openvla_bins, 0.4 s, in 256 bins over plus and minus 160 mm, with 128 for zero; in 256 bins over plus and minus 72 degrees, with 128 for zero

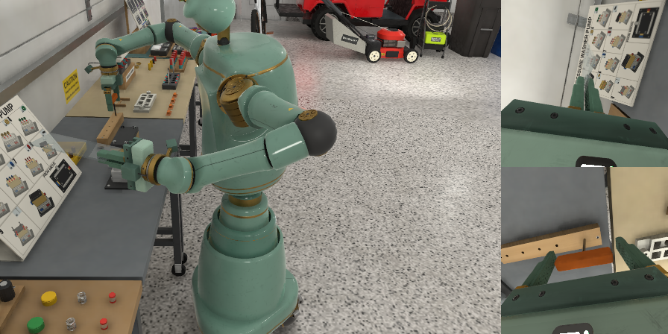R -547 -257 1701, -2 87 49, -5 -49 87, 104. L -336 -24 976, -94 -20 29, -4 87 49, 5. Base. Camera 1567, 4 -87 -49

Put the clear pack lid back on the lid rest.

129 109 117 128 128 128 242 128 128 128 128 128 128 0 128 128 128
